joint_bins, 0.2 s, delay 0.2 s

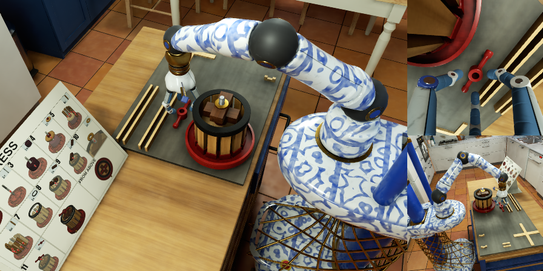R joints -37 48 -51 95 43 58 -30, 553 22 67, 0 0 -100, 100 2 0, 52, tips 0 -34 147, 29 17 146, -29 17 147. Torso joints 595. Base. Camera 205 748 938, 22 -58 -79, -94 -35 0

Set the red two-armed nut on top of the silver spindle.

129 130 130 128 129 126 127 92 128 128 128 128 128 128 128 128 128 128 128 128 128
